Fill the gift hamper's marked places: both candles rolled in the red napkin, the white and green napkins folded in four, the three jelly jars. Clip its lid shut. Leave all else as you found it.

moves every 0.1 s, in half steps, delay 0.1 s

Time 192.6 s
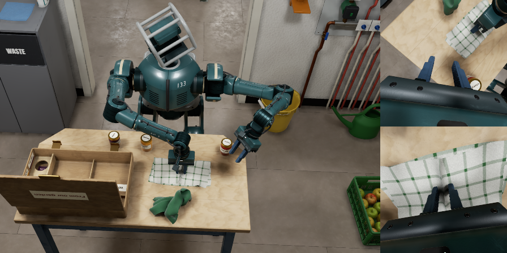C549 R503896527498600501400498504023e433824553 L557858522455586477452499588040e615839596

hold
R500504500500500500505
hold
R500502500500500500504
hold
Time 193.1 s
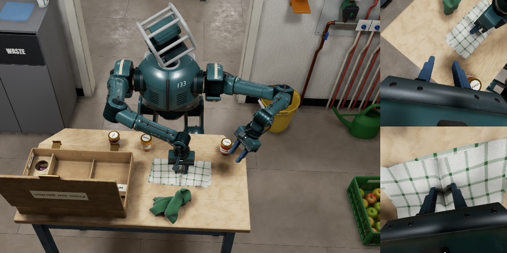C549 R503896527498600500400498504032e433824553 L557858522455586477452499588040e615839596

R500502500500500500505
hold
R498502501500500500505
hold
hold
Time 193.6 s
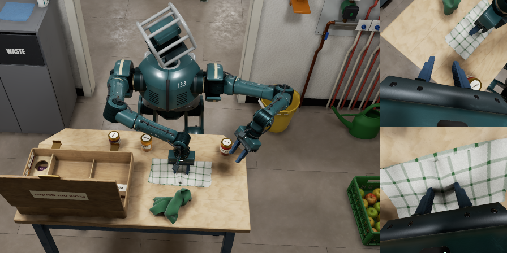C549 R503896527498600500400498504046e433824553 L557858522455586477452499588040e615839596

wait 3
R500504500500500500504
hold
R500502500501500502504
hold
hold
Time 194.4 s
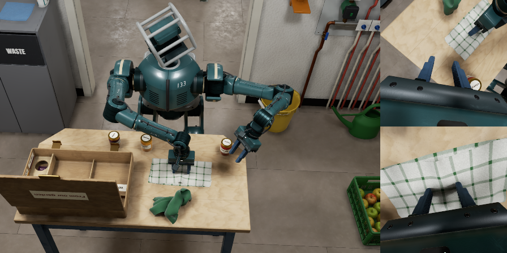C549 R503896527497600501400497504053e434824553 L557858522455586477452499588040e615839596

hold
R500488500 L523490501
R500472500 L547480502
R500462500501500497500 L556474504
R506466499501498497497 L555476505
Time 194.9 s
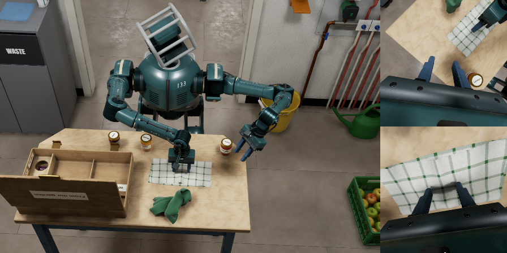C549 R503893527498600501400498504054e433823553 L563855522455586476452499588040e615839597

R533480498500498500507 L545482508498500501500
R567492498500498500497 L536488513499500503500
R585498498e587512510 L533492514499500503500
R587498497500500500496 L532494513499500503500
R588496499 L531492511499500503500
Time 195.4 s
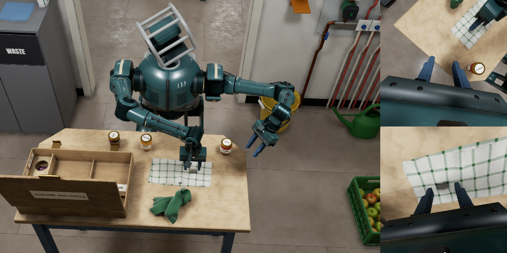C549 R519888526498600502400498503044e450825556 L575851525453585476452499588040e617841603

R583500499498498501500e591546522 L527494508499500503500
R555510498e553582506 L517496507498500501500
R520516499e519572492
R499510494499502498500e496534493
hold
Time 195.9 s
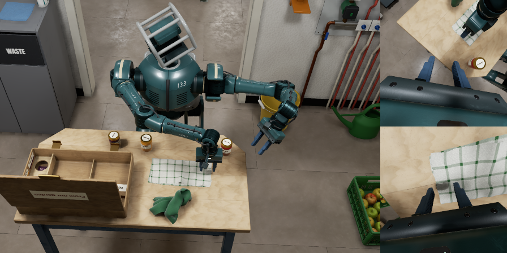C549 R531890526498600501400498502044e463838558 L579850527452584475452499588040e618841605

hold
hold
R497500499 L497500499 B500501500
R491500500 L490500498 B500504500
R485500501 L486500499 B500507501
R481500499 L481502499 B500509501
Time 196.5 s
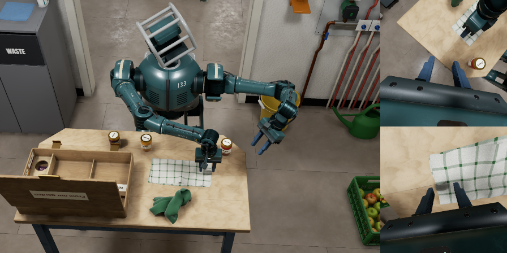C549 R531890526498600501400498502044e462839557 L579850527452584475452499588040e618841604

R477500499 L477500499 B499511501
R472500499 L472500499 B499513501
R470500500 L470500500 B499514501
R470500498 L470500498 B500514501
R470500498 L470500498 B500514501
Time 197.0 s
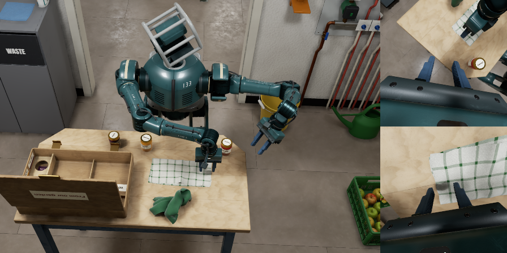C549 R531890526498600501400498502044e460839553 L579850527452584475452499588040e626841603

R472500499 L472500499 B499513501
R475500500 L477500499 B499511501
R480500501 L481500499 B500509501
R487500500 L486500499 B500506500
R495500498 B500503500
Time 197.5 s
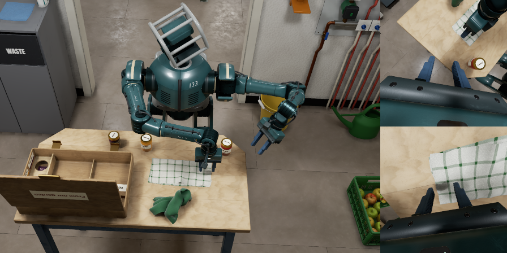C549 R531890526498600501400498502044e459839551 L579850527452584474451499587040e630840602

R497500499
hold
R500500500
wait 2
R502508499
R502514499501500502500
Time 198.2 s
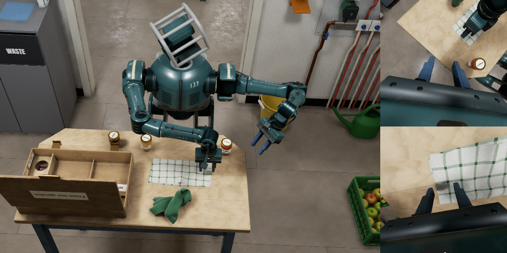C549 R531890526498600501400498502044e459839551 L579850527452584475451499587040e631840601

R504518498501498502500
R504518498499498503500
R504516500
R503514501
R502508499
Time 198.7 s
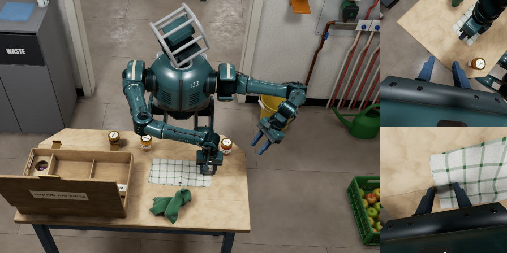C549 R532895525497600501400497501044e461841551 L579850527452584475451499587040e631840601

hold
R500500500
hold
hold
R500504500
R500506500
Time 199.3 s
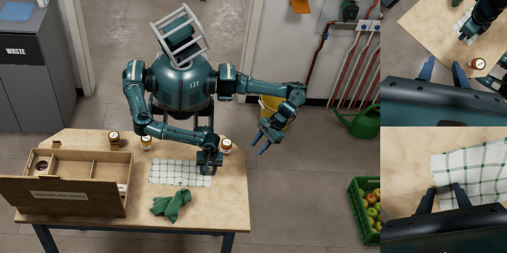C549 R532896525497600501400497501044e461842551 L579850527452584475451499587040e631840601

R500508500
R500508500
R500508500
R500508500501500502495
R498508501
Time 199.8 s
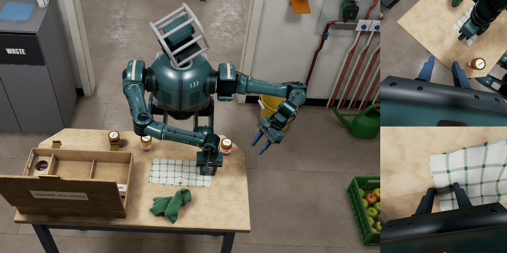C549 R532897525496600501400496501044e461843551 L579850527452584474451499587040e631840601

R496508500500500500492
R496508500
R496508500502500499495
R496508500
R496508500500498500496
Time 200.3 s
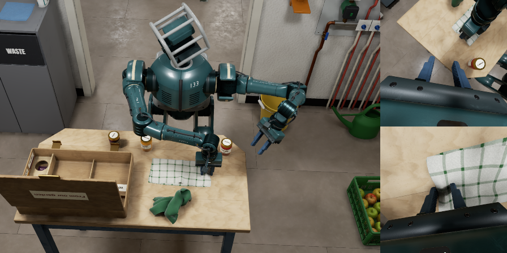C549 R531897525496600501400496501030e461843551 L579850527452584474451499587040e631840601

R494508501
R496508500502500499495
R494506501
R496508500499500498496
R496508500
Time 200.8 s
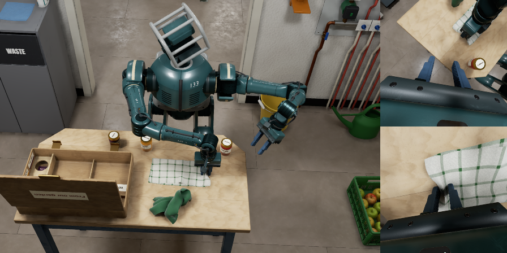C549 R530897525496600501400496500018e460843551 L579850527452584475451499587040e631840601

R496508500500500500495
R494508501
R496508500502500499497
R494508501
R494508501500500500497
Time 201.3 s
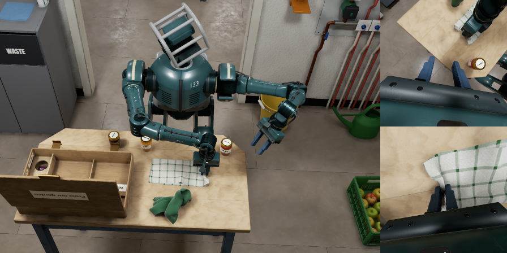C549 R528896525497600501400497500010e458843550 L579850527452584474451499587040e631840601

R493508499
R493508499
R493506499
R494508501
hold
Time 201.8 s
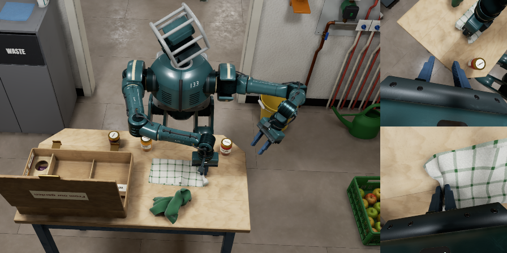C549 R527896525497600500400497500007e456843550 L579850527452584475451499587040e631840601

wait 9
R497500499
R495498498
R496496500502500499500
R496490502
R498488501
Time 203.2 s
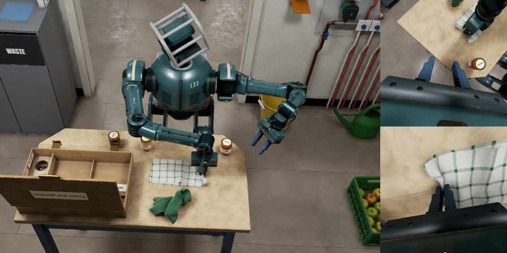C549 R526896525497600501400497500007e455842550 L579850527452584475451499587040e631840601

R498490501
R498490501
R497490499
R495484498
R493480499
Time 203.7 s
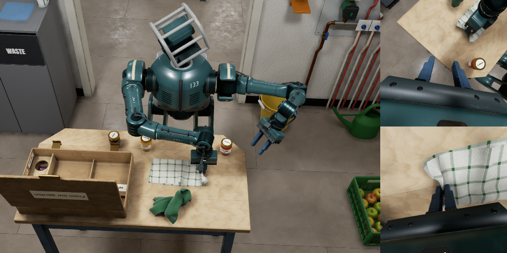C549 R526893526497600501400497500007e455841550 L579850527452584475451499587040e631840601

R491476500
R490476498
R491478500
R491480500
R491478500
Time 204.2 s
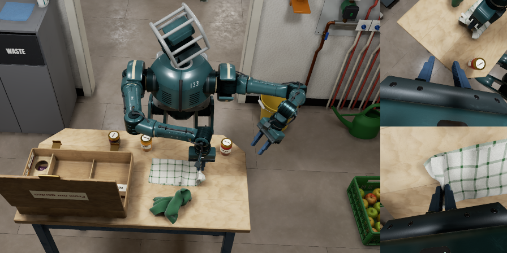C549 R523886525497600501400497500007e452838550 L579850527452584475451499587040e631840601

R493480499
R496488500
hold
hold
hold
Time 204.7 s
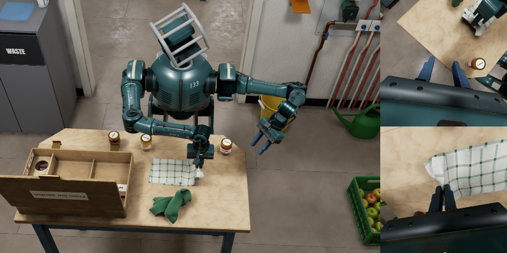C549 R522883525497600501400497500007e451837550 L579850527452584475451499587040e631840601

R491478500
R481454503
R476446506501502497500
R477450503e480470504
R476450501
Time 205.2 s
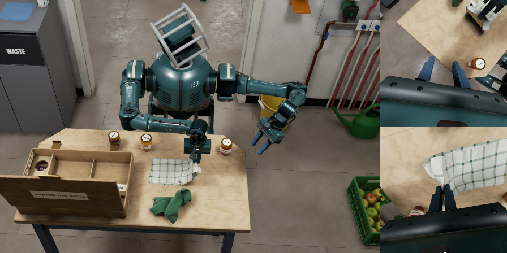C549 R518874526498600501400498501007e448833551 L579850527452584475451499587040e631840601

R476448501
R476448501e479462511
R474448498499502498500e480454513
R472446494498506496500e477464512
R471444493500510496500e477470512
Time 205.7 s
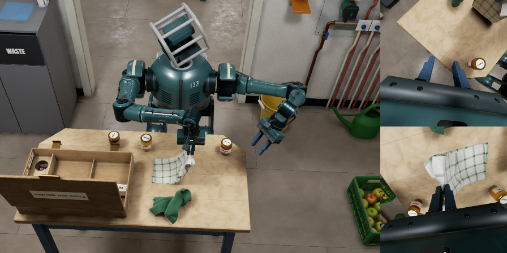C549 R511860526499600501400499502007e443823553 L579850527452584475451499587040e631840601

R469442494500512496500e475460518
R469442496500512496500e475456520
R470442495499512494500
R471442493499512494500
R469440494500512496500e483466520
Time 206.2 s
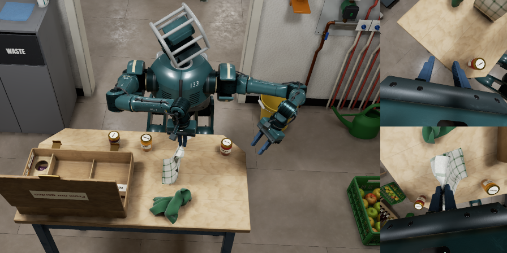C549 R503844524504600500401504513007e436814557 L579850527452584475451499587040e631840601

R469438496500512496500e484460525
R464448492498518492500e475472520
R461462487495524491500e467484515
R461466487495526491500e466488516
R461464491495526491500
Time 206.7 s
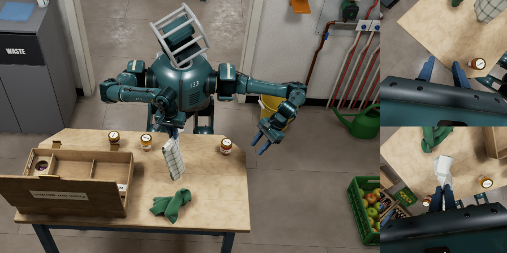C549 R493830522511599497405511530007e430806563 L579850527452584475451499587040e631840601

R460460489495526491500
R459460488495526491500
R459464488495526491500
R459466490494528492500
R458466489494528492500
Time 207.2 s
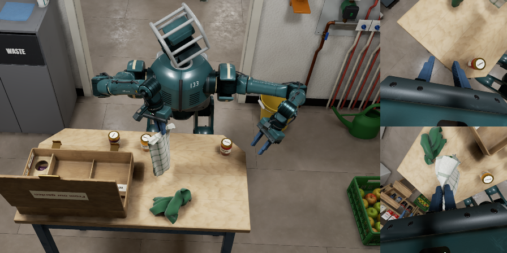C549 R481819518518598487418522554007e420803568 L579850527452584475451499587040e631840601

R457466487495526491500
R456466485495526491500
R454468486496526493500
R454480486497524495500
R457492482499524498500e482496514
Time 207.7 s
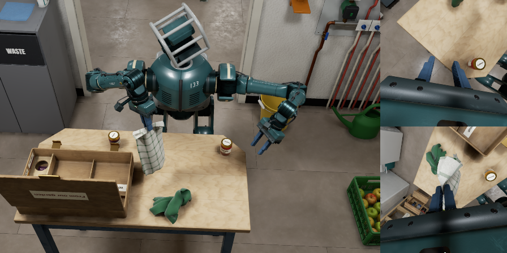C549 R469811515521596480434529569006e415802571 L579850527452584475451499587040e631840601

R455498483498524501500e484496513
R454498486498522501500e482500512
R453498484500522500500e483502511
R455500483500524500500
R456500485498524501500
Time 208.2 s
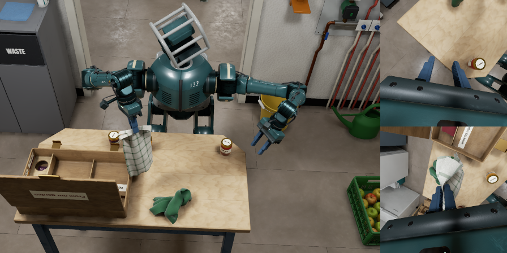C549 R457810511516595475451530582006e410801574 L579850527452584475451499587040e631840601

R453500484497522499500
R456500485499522498500
R456500485500524500500
R458498486498524501500
R457498487498522501500
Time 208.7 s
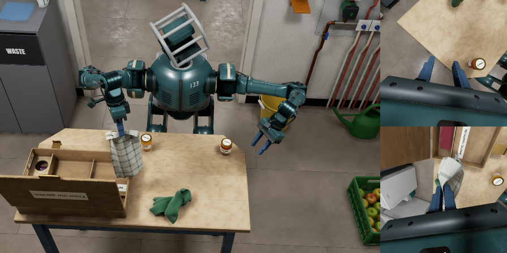C549 R444810507511595471470531590006e407802576 L579850527452584475451499587040e631840601

R456500485497522499500
R457500482497524499500
R458500484500522500500
R458502486500522500500e498496505
R458502486498522501500
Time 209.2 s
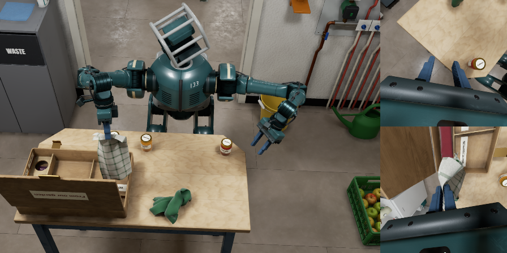C549 R432810503504595468490532594006e405802577 L579850527452584475451499587040e631840601

R458504486498522501500
R475526486503514501500
R491550491506504499500
R499558494506500499500
R500558496507500501500
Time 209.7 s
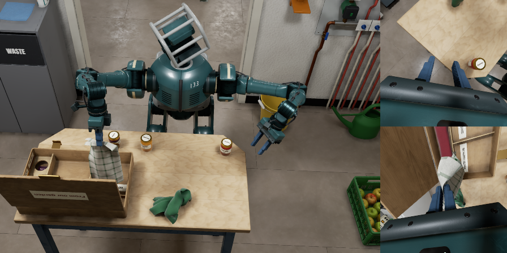C549 R425817500501595470502530595006e403804576 L579850527452584475451499587040e631840601

R499556494509500500500
R498554492509500500500e490518494
R500534496e493508499
hold
hold
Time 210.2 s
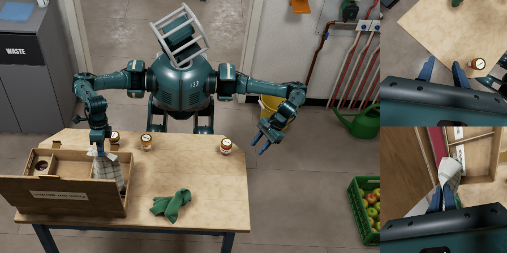C549 R425830498500597476502524597006e400810575 L579850527452584475451499587040e631840601

hold
hold
R500500500
hold
hold
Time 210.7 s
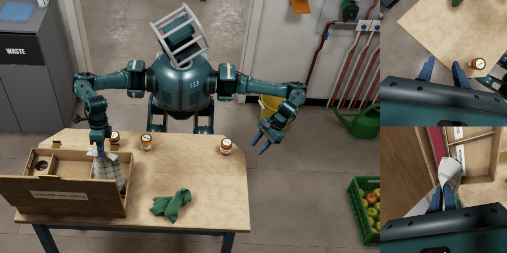C549 R425829498500597476502524597006e399810575 L579850527452584475451499587040e631840601

hold
hold
hold
hold
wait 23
R498508496502500499500
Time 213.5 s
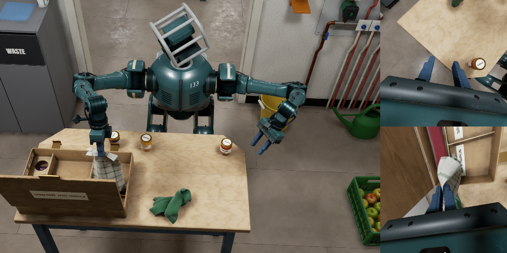C549 R425829498500597476502524597006e399810575 L579850527452584475451499587040e631840601

R497516495
R497520495
R497520495503500501500
R502520495
R504520495502500499500
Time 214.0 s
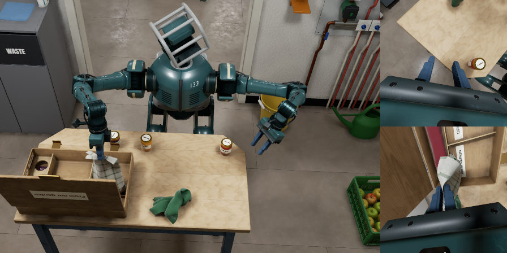C549 R424834497500597477502523597006e399812574 L579850527452584475451499587040e631840601

R502518504
R499518512
R501516515
R501516515
R500518513
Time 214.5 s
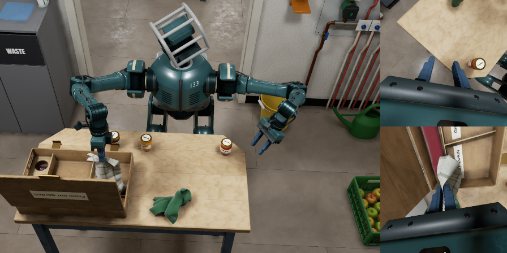C549 R425839499501597478502522597006e396814575 L579850527452584475451499587040e631840601

R499518514
R500518518
R498520522
R499520523
R499518523
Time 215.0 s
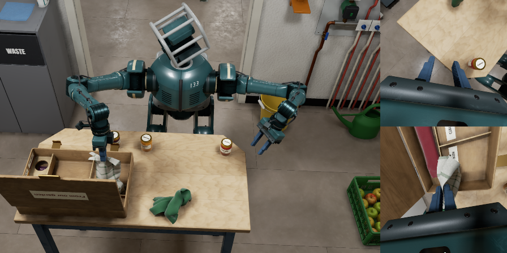C549 R425845505501597478502522597006e390817579 L579850527452584475451499587040e631840601

R501518524
R501520522e484504517
R500522521
R502520521
R501520522
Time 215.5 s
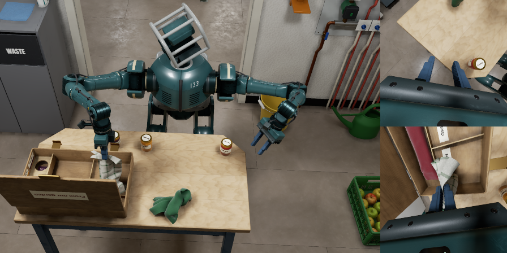C549 R425850511501597478502522597006e385820583 L579850527452584475451499587040e631840601

R501520524
R500520525
R499520523
R501520522503500501500
R502520521
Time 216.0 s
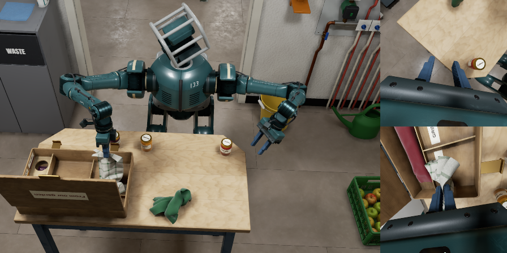C549 R425855517501597478502522597006e382822587 L579850527452584475451499587040e631840601

R501518522504500500500
R499516523
R499518523
R501520522502500499500
R501520522504500500500
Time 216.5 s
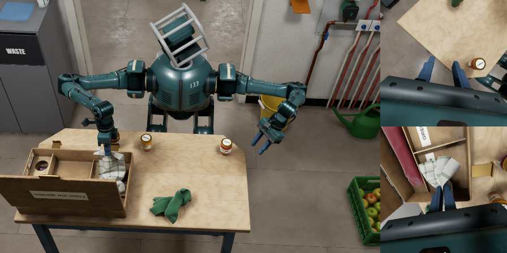C549 R425861523501598480502520598006e378826590 L579850527452584475451499587040e631840601

R501518524504500500500
R500518525
R500518525503500501500
R499518523504500500500
R499518523
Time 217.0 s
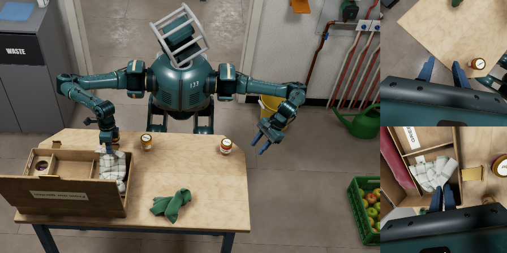C549 R425865529501599483502517599006e376828593 L579850527452584475451499587040e631840601

R501518524
R502516521503500501500
R500510513e496498509
hold
hold
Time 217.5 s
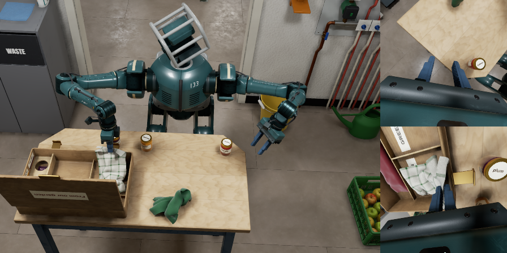C549 R425869534500599485502515599006e374830596 L579850527452584475451499587040e631840601

hold
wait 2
R503498510
R504494520497500499500
R501492524
R498492522497500499500
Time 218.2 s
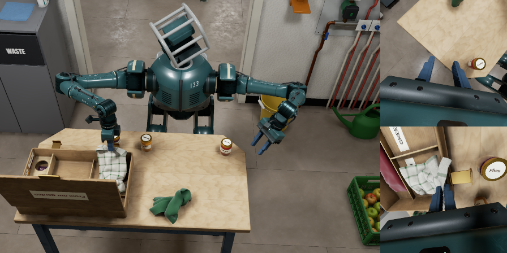C549 R426868537501599484502516599006e373830597 L579850527452584475451499587040e631840601

R500492521496500500500
R501492522
R502496521498500501500
R501500520498500501500
R500500516497500499500
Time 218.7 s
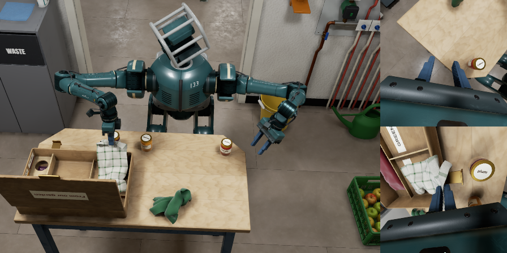C549 R426867543501598481502519598006e371831601 L579850527452584475451499587040e631840601

R500498516497500499500
R500500518497500499500
R500500516
R498500510498500501500
hold
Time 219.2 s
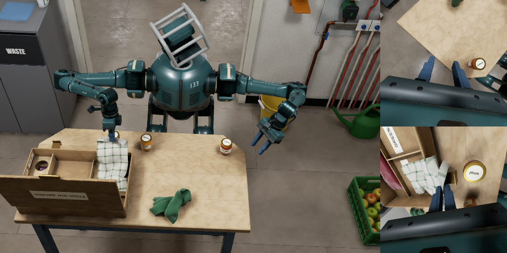C549 R426867547501598479502521598006e370833605 L579850527452584475451499587040e631840601

hold
hold
R502486495
R502470490
R501462486
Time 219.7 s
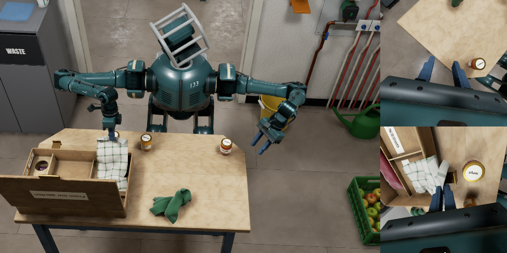C549 R426864547501598478502522598006e370832605 L579850527452584475451499587040e631840601

R500462484
R500462484
R500462484
R499458476e515472485
R498452462
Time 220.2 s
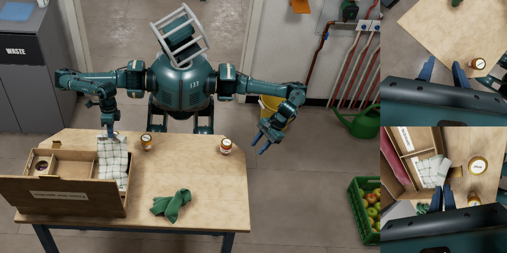C549 R426854542501598478502522598006e373828601 L579850527452584475451499587040e631840601

R498452458
R498454458
R501450459
R504450457498502501500
R502458449
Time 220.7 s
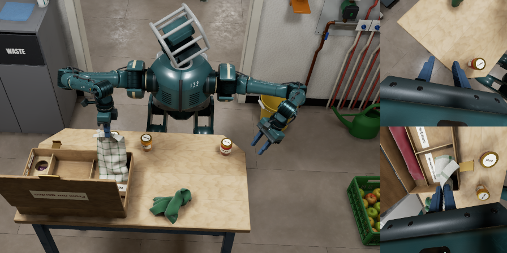C549 R426839530501598478502522598006e380818592 L579850527452584474451499587040e631840601

R498466440498500501500
R497470438
R499470439496500500500e536474470
R501468438
R500468441
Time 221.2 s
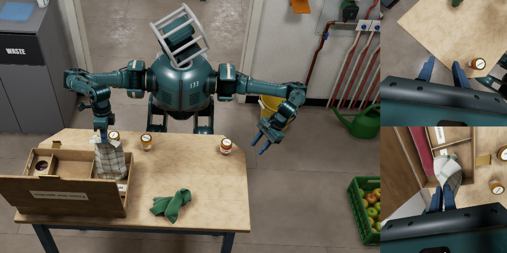C549 R426831515500597477502523597006e388813585 L579850527452584475451499587040e631840601

R500482445498500501500
R500496453
R499498455
R500496453496500500500
R501496454
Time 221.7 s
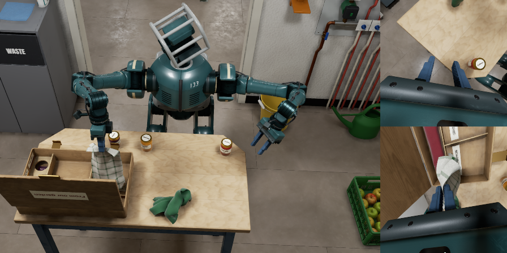C549 R425827501500597476502524597006e398810576 L579850527452584475451499587040e631840601

R499496460
R499498476
hold
hold
hold
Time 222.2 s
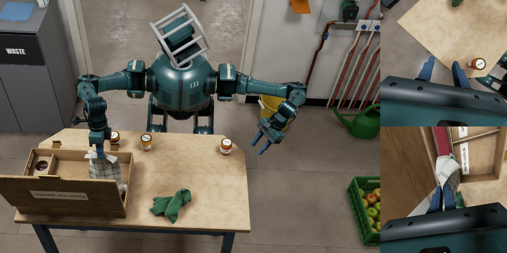C549 R425827494500597475502525597006e404809571 L579850527452584475451499587040e631840601

hold
hold
hold
hold
hold
